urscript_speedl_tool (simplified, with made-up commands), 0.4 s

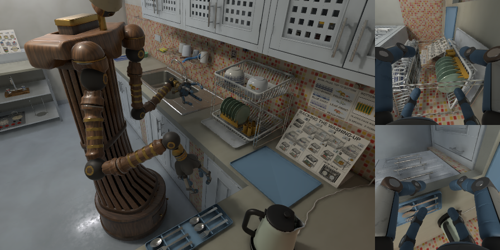R 51 863 807, 45 89 -4, 84 -44 -32, 77, tips 0 -48 179, 48 0 179, 0 49 179, -48 0 179. L 62 770 1614, 68 10 -72, -56 70 -43, 129, tips 0 74 179, 74 0 179, 0 -75 179, -74 0 179. Base. Camera 980, 0 54 84, 100 0 0

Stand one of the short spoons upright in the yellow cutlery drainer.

right: speedl(in_tool([-0.104, 0.045, 0.015, 0.15, 0.07, 0.71]), a=5)
right: rq_move(176)
right: set_thumb([0.000, 0.017, 0.000])
right: set_index([-0.013, 0.000, 0.000])
right: set_middle([0.000, -0.012, 0.000])
right: set_ring([0.013, 0.000, 0.000])
left: speedl(in_tool([0.001, 0.000, 0.000, 0.00, 0.00, 0.00]), a=5)
left: rq_move(85)
left: set_thumb([0.000, 0.000, 0.000])
left: set_index([0.000, 0.000, 0.000])
left: set_middle([0.000, 0.000, 0.000])
left: set_ring([0.000, 0.000, 0.000])
set_base([0.000, 0.000, 0.000])
